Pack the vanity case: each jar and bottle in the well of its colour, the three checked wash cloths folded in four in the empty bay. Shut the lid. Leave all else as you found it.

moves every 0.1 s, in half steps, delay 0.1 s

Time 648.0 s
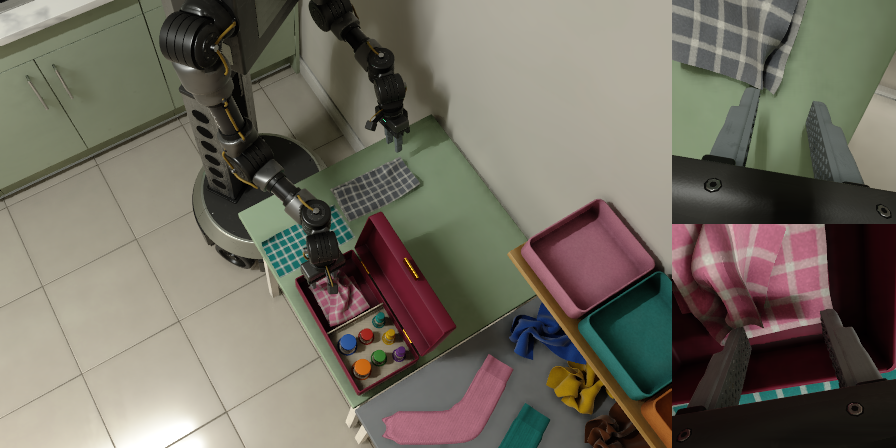C567 R510932391503600495414500449054e462868451 L563927495516595474451531581036e514871575

R500518500
R500514500
R501512498
R501510498
R500508500
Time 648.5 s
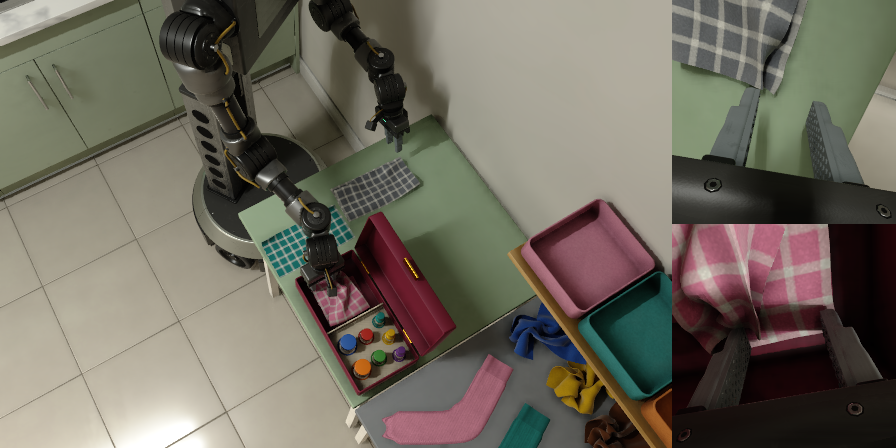C567 R510936391503600495414500449054e464868452 L563927495516595474451531581036e514871575

R500506500
hold
hold
R500504500
hold
hold
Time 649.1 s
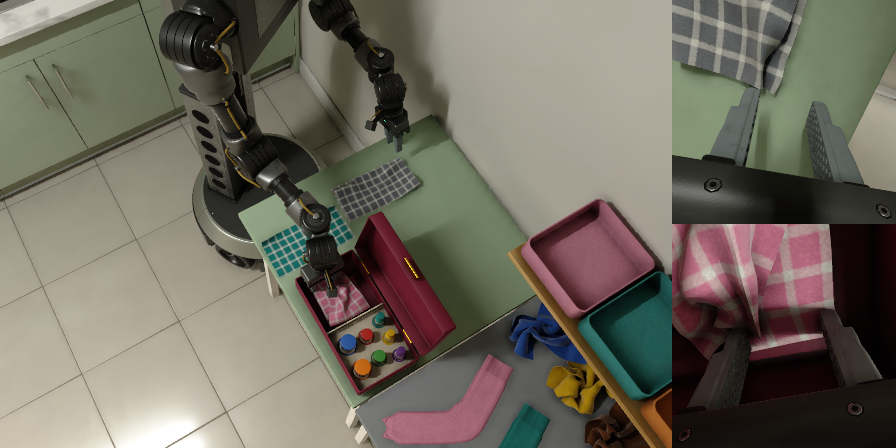C567 R510938390503600495414500449053e465868452 L563927495516595474451531581036e514871575

R499504502500500500495
hold
R500502500
hold
R498502499501500503497
hold
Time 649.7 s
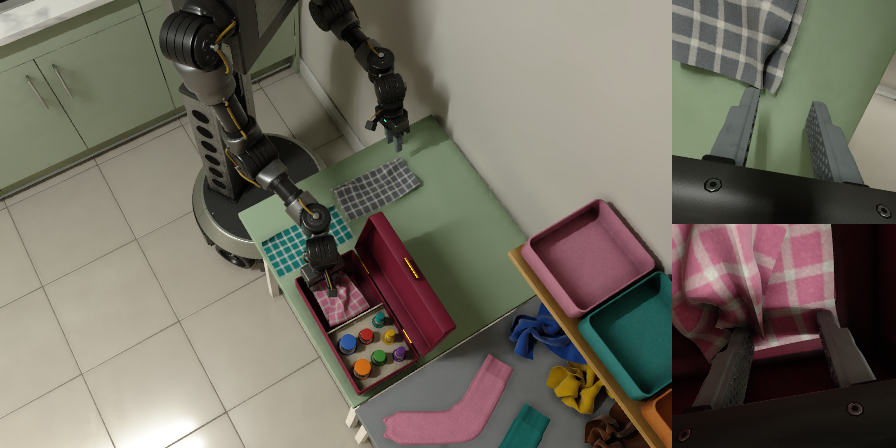C567 R510938391504600495414501449046e465868453 L563927496516595474451531581036e514871575

hold
R498502499500500500500
R498502499500500500496
hold
hold
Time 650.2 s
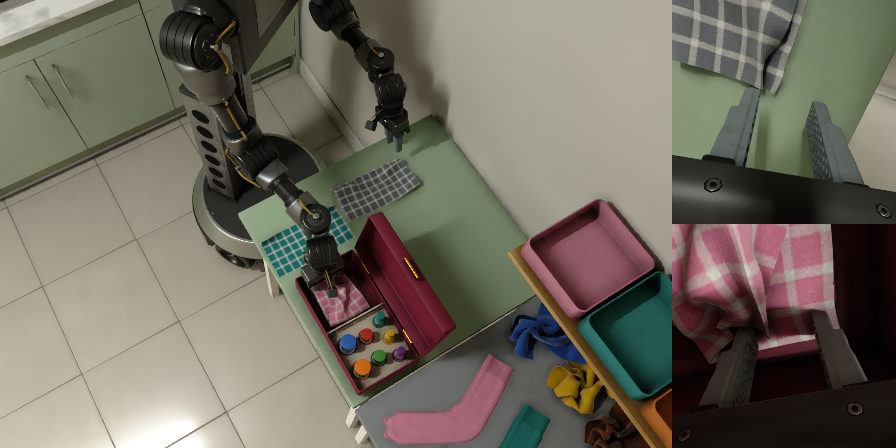C567 R510938390503600496414501449042e465868452 L563927495516595474451531581036e514871575

hold
R499504502500500500494
hold
R497502501499500502497
R497502501501500503490
R498502499502500501496
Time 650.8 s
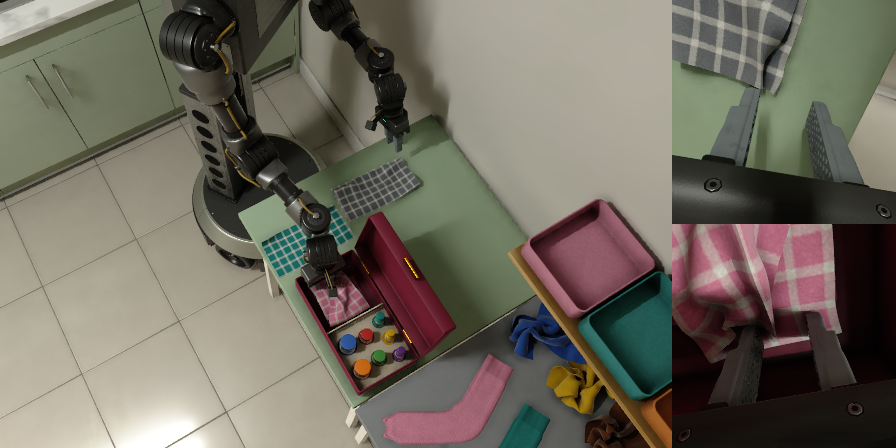C567 R510938391504600495414501449034e464868453 L563927495516595474451531581036e514871575

hold
hold
hold
R500504500499500502494
hold
hold
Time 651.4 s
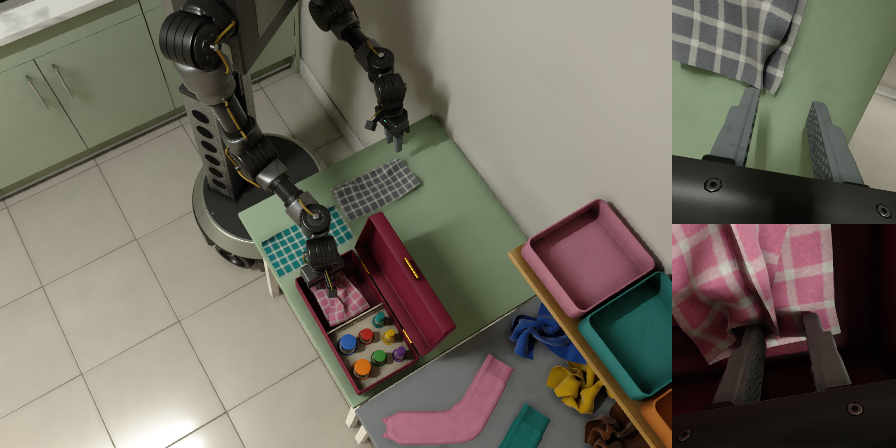C567 R510938391503600496414500449029e465868452 L563927495516595474451531581036e514871575

hold
R498502499500502500494
hold
hold
hold
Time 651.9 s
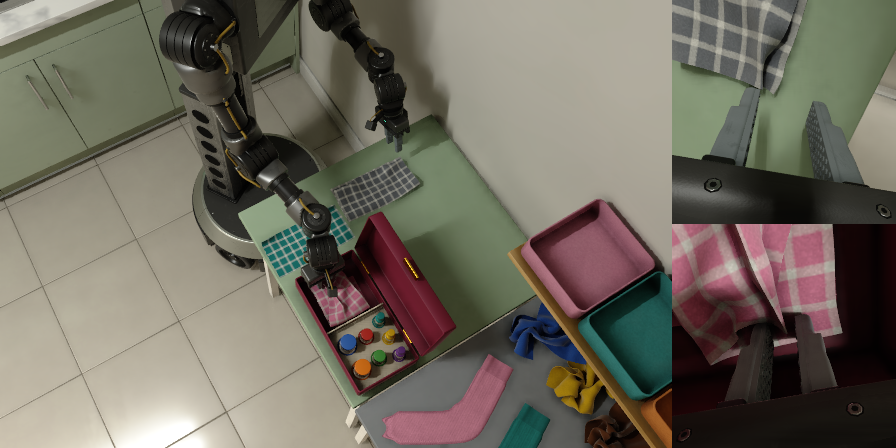C567 R511938391503600495414500449018e465868452 L563927495516595474451531581036e514871575

R497504501500500500494
hold
R497502501502500501497
hold
R498504499499500502497
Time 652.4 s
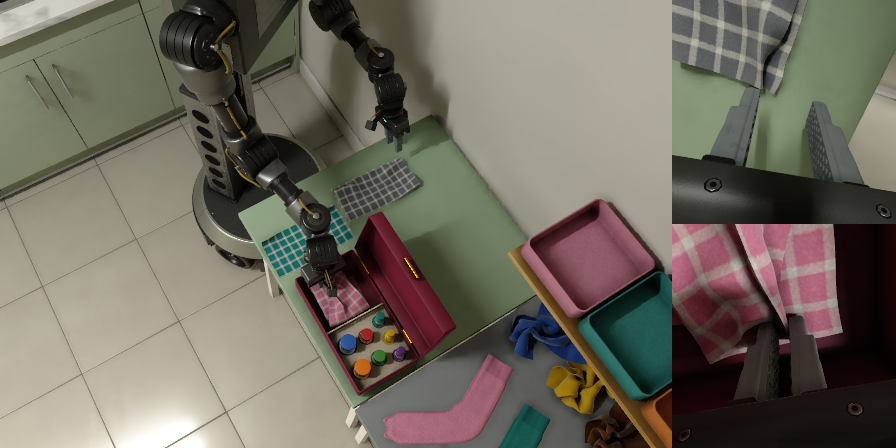C567 R510938391504600496414501449010e465868453 L563927496516595474451531581036e514871575

hold
R498502499
hold
hold
hold
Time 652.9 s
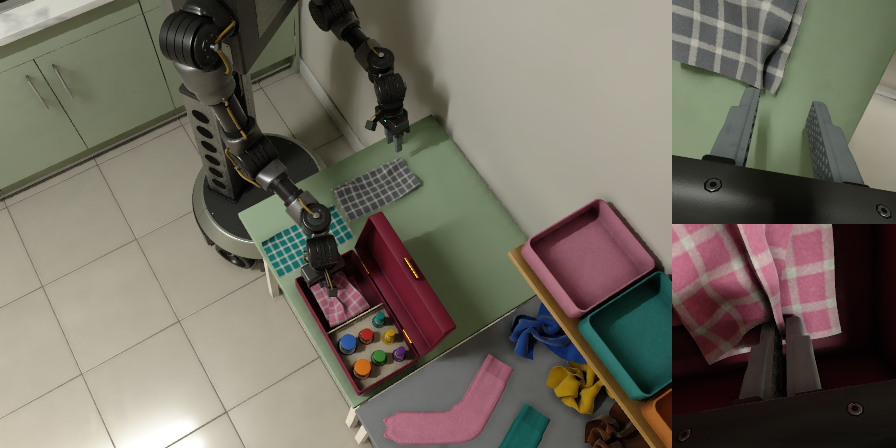C567 R510938391503600495414500449005e464868453 L563927495516595474451531581036e514871575

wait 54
R498500499
R498498499
R500494500
R501490498500500500495
R502488497
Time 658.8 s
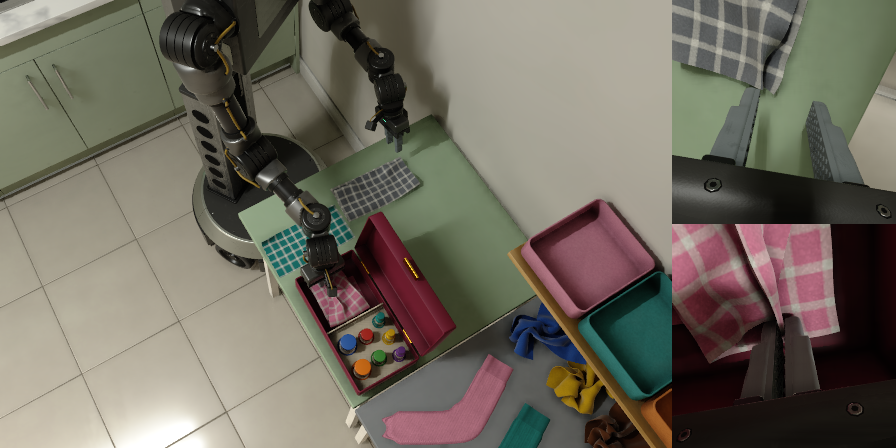C567 R510937391503600495414500449004e464868452 L563927495516595474451531581036e514871575

R502486497
R505484496
R505484496
R506484495
R506482495
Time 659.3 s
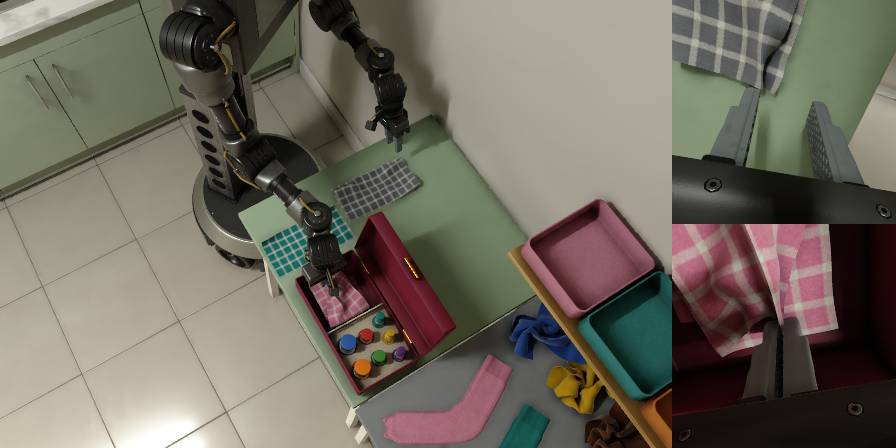C567 R511933390503600495414500449002e463868451 L563927495516595474451531581036e514871575

R506482495
R505484496
R505486496
R505488496
R502492497
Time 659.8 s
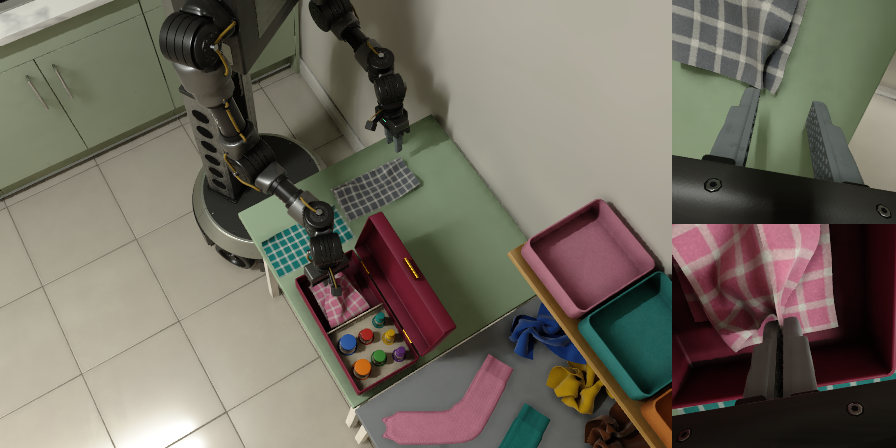C567 R513929388503600495414500449002e463867449 L563927495516595474451531581036e514871575

R500496500
R500498500
hold
hold
R498500499
R497498498
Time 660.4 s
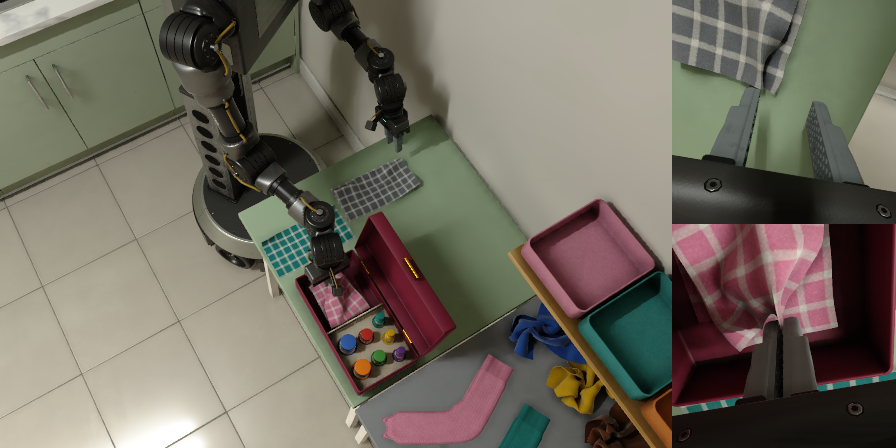C567 R513928388503600495414500449002e463867448 L563927495516595474451531581036e514871575

R495496494
R493496493
R491496492
R491496489
R488494486
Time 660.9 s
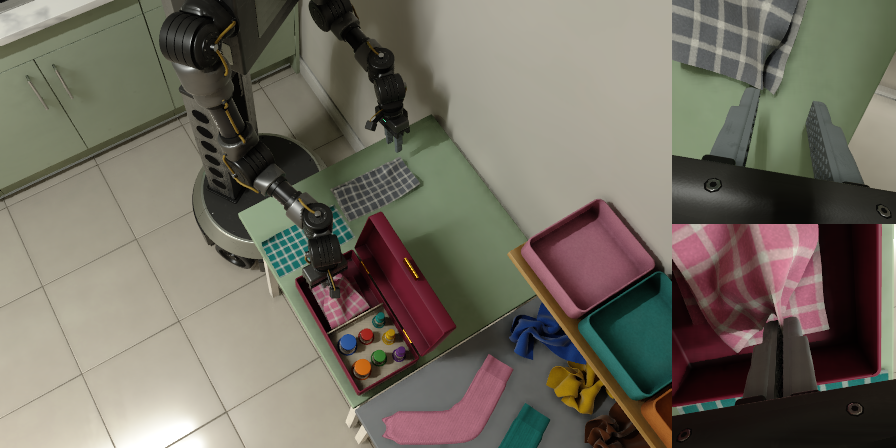C567 R511927386503600495414500449002e462867447 L563927495516595474451531581036e514871575

R488494486
R489494488
R492496490
R495496494
R497498498
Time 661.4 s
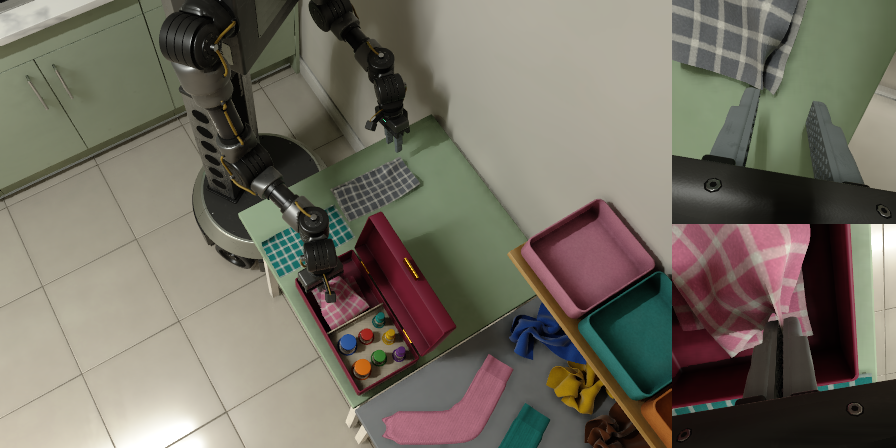C567 R509926383503600495414500449002e461867446 L563927495516595474451531581036e514871575

R498498499
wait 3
R502502501
R502504501
R503506502
R503508502
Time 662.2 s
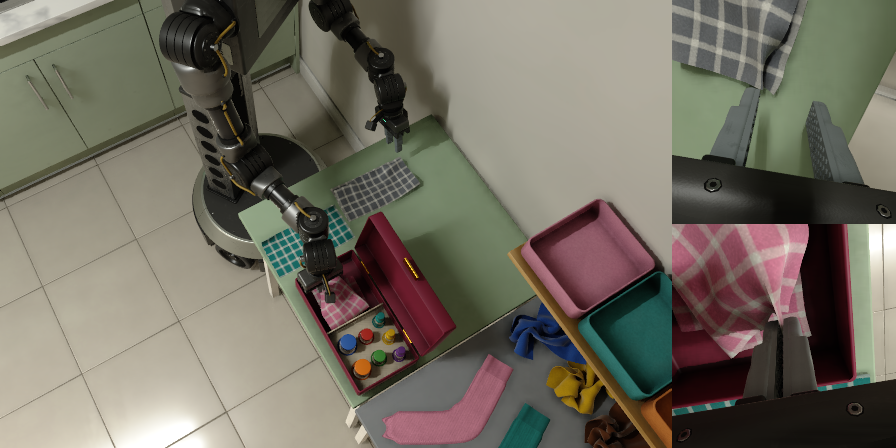C567 R509926383503600495414500449002e461867446 L563927495516595474451531581036e514871575

R505512503
R508514503
R509514504
R509514504
R510514507
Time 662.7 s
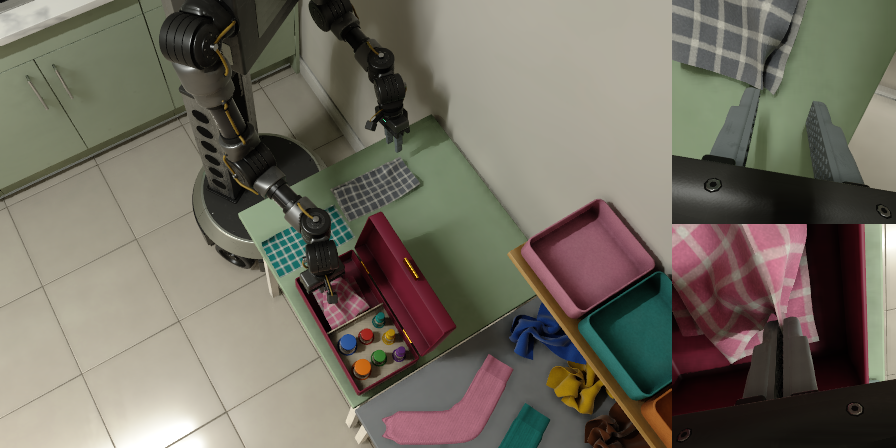C567 R510929384503600495414500449002e464867446 L563927495516595474451531581036e514871575

R514510507e521496505
R514510507e519494504
R514508507
R513510509
R514508507
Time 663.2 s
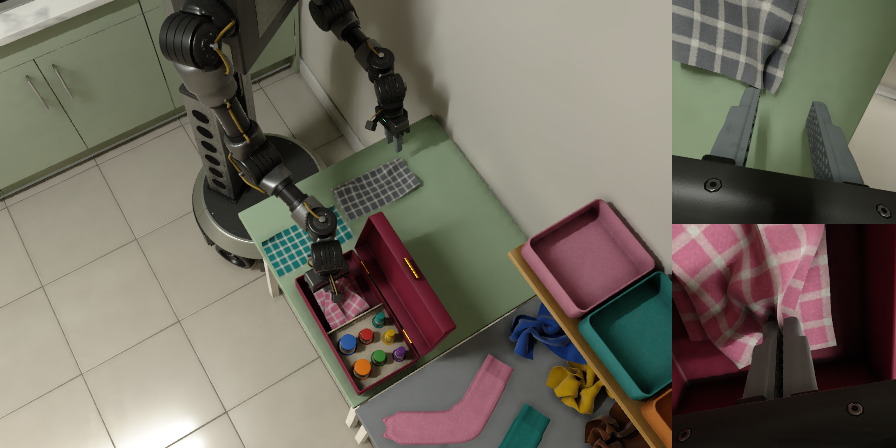C567 R513932386503600495414500449002e467866447 L563927495516595474451531581036e514871575

R513508506
R509506504
R505504503
R503502502
hold
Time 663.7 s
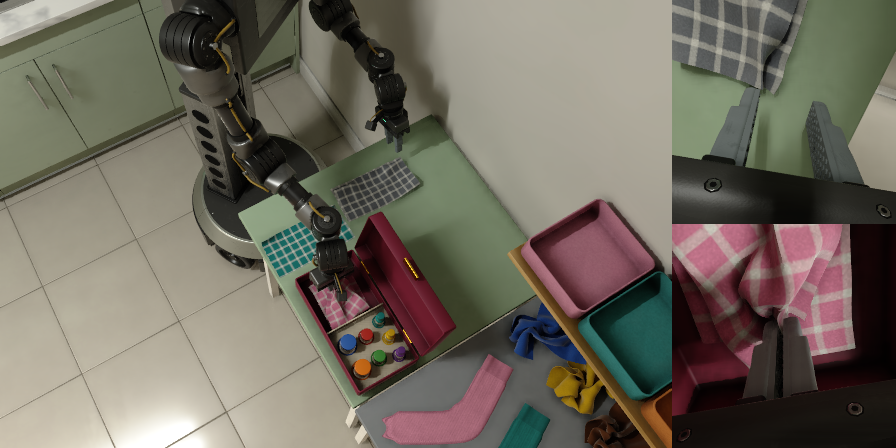C567 R516934387503600495414500449002e470865448 L563927495516595474451531581036e514871575

hold
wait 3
R500500500500500500514
R500500500500500500506
hold
hold
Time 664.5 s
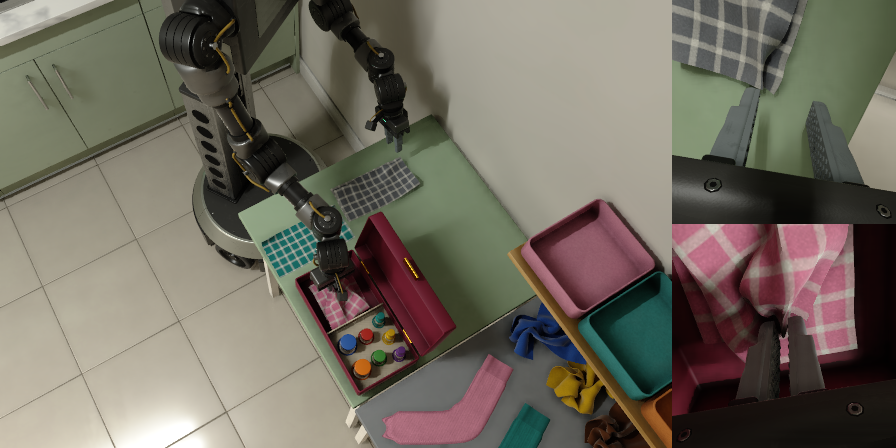C567 R517934387503600495414500449008e470865448 L563927495516595474451531581036e514871575

R500500500500500500508
R499498502
R496494502500500500514
R496490502
R494488501500500500506
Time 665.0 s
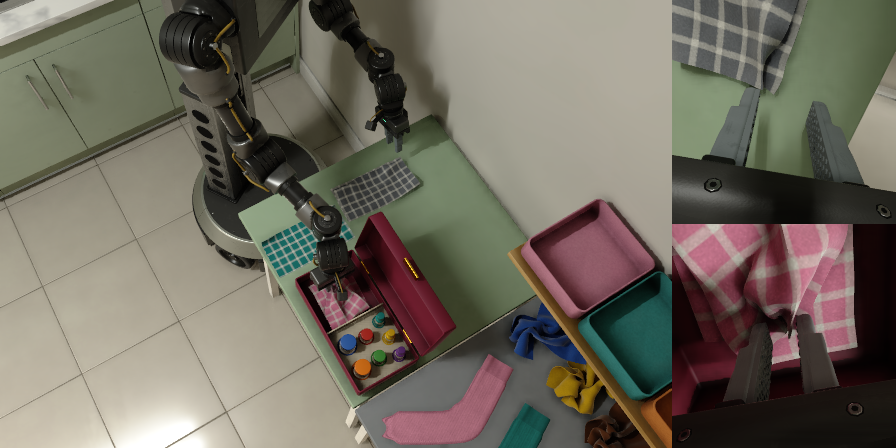C567 R516934387503600495414500449020e469865448 L563927495516595474451531581036e514871575

R493486503
R491484503500500500508
R489484505
R487486508502500501509
R485490507
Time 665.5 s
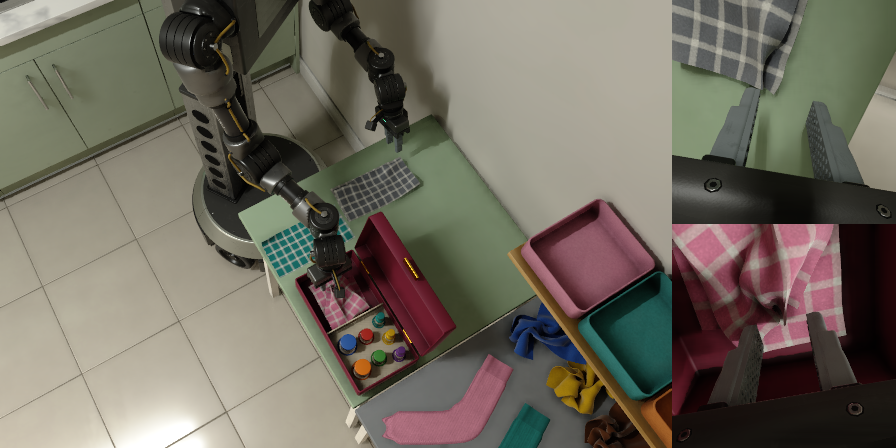C567 R514930388503600495414500449034e466866448 L563927495516595474451531581036e514871575

R485492504500500500509
R485496504
R488496504
R492498502
R494498501
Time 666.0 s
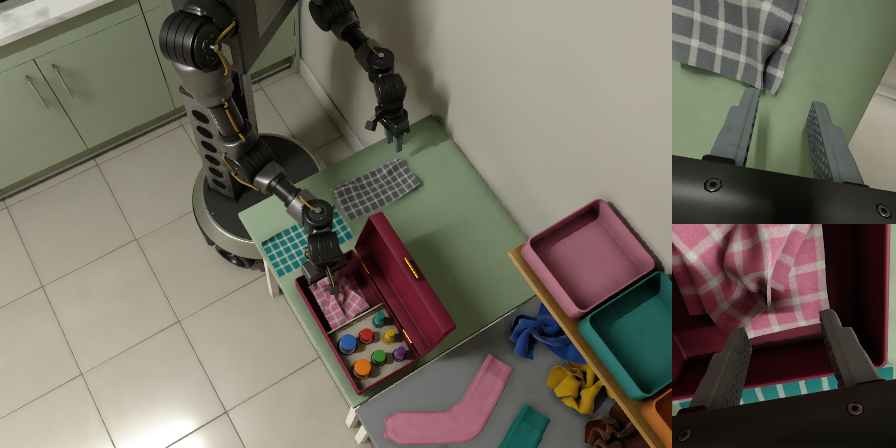C567 R511928389503600495414500449052e462868449 L563927495516595474451531581036e514871575

hold
hold
hold
R499502502
R499506502
R497512505502500501500
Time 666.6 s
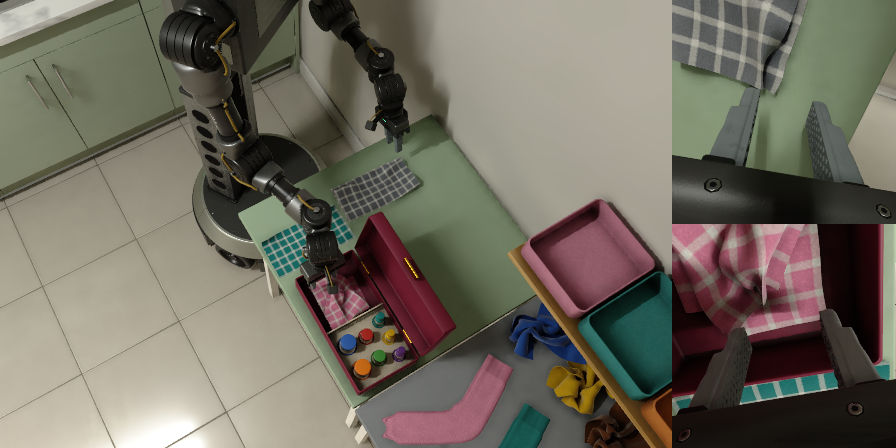C567 R510928390503600495414500449052e461868449 L563927495516595474451531581036e514871575

R497514505
R497518505503500499500
R498522506504500501500
R499522504
R501520503
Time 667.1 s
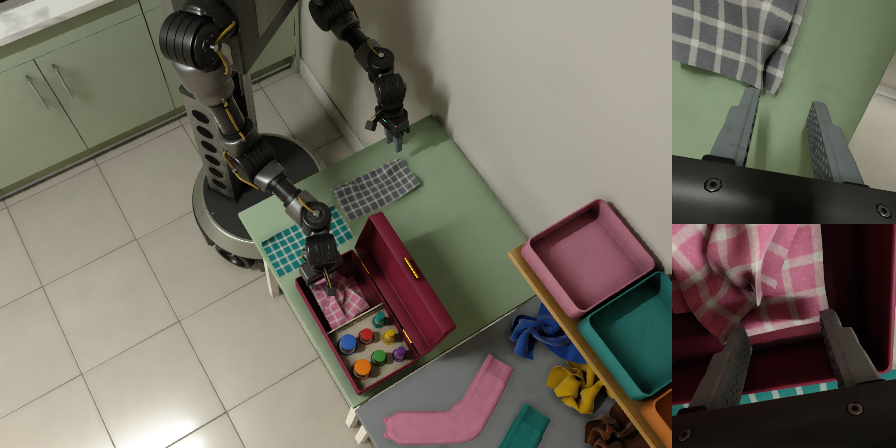C567 R509933391502600498414501449052e463868451 L563927495516595474451531581036e514871575

R499518502
R500516500
R500512500
R500510500
R500508500
